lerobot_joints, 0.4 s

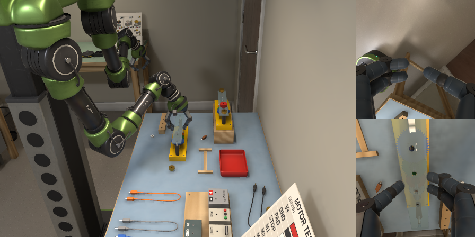R joints -60 14 100 -33 -91 -128, 373 174 102, -2 0 -100, -100 -1 2, 36, tips 0 -27 145, 12 26 146, -12 26 147. L joints 95 22 94 35 -95 127, 100 759 142, 0 0 -100, 85 53 0, 22, tips 0 20 130, 12 -19 130, -12 -19 131. Torso joints 596. Base. Camera 499 -1005 851, -9 85 -51, 100 7 -5
{"right_j1.pos": -60.0, "right_j2.pos": 13.6, "right_j3.pos": 100.4, "right_j4.pos": -32.6, "right_j5.pos": -91.4, "right_j6.pos": -128.0, "right_grip.pos": 28, "right_thumb_x.pos": 0.0, "right_thumb_y.pos": -26.9, "right_thumb_z.pos": 145.3, "right_index_x.pos": 11.5, "right_index_y.pos": 25.9, "right_index_z.pos": 146.2, "right_middle_x.pos": -11.5, "right_middle_y.pos": 25.8, "right_middle_z.pos": 146.6, "left_j1.pos": 94.7, "left_j2.pos": 22.4, "left_j3.pos": 94.3, "left_j4.pos": 35.1, "left_j5.pos": -94.8, "left_j6.pos": 127.2, "left_grip.pos": 17, "left_thumb_x.pos": 0.0, "left_thumb_y.pos": 20.2, "left_thumb_z.pos": 129.6, "left_index_x.pos": 11.5, "left_index_y.pos": -18.6, "left_index_z.pos": 130.2, "left_middle_x.pos": -11.5, "left_middle_y.pos": -19.0, "left_middle_z.pos": 130.6, "t1.pos": 596.4, "forward.pos": 0.0, "left.pos": 0.0, "turn_left.pos": 0.0}

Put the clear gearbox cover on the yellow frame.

{"right_j1.pos": -59.9, "right_j2.pos": 13.4, "right_j3.pos": 100.2, "right_j4.pos": -32.3, "right_j5.pos": -91.2, "right_j6.pos": -127.3, "right_grip.pos": 17, "right_thumb_x.pos": 0.0, "right_thumb_y.pos": -19.1, "right_thumb_z.pos": 143.5, "right_index_x.pos": 11.5, "right_index_y.pos": 19.3, "right_index_z.pos": 144.5, "right_middle_x.pos": -11.5, "right_middle_y.pos": 19.3, "right_middle_z.pos": 145.3, "left_j1.pos": 94.7, "left_j2.pos": 22.4, "left_j3.pos": 94.3, "left_j4.pos": 35.0, "left_j5.pos": -94.8, "left_j6.pos": 127.2, "left_grip.pos": 18, "left_thumb_x.pos": 0.0, "left_thumb_y.pos": 20.3, "left_thumb_z.pos": 129.5, "left_index_x.pos": 11.5, "left_index_y.pos": -18.7, "left_index_z.pos": 130.2, "left_middle_x.pos": -11.5, "left_middle_y.pos": -19.1, "left_middle_z.pos": 130.5, "t1.pos": 596.5, "forward.pos": 0.0, "left.pos": 0.0, "turn_left.pos": 0.0}
